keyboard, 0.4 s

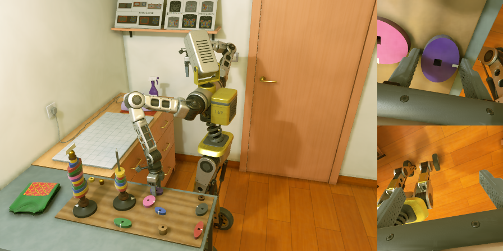R 5 638 1975, 0 100 0, 41 0 91, 110. L -187 1027 1211, 0 100 0, 25 0 97, 60. Base. Camera 1894, -1 47 88, 100 2 0

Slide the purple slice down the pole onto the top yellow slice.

L> x19
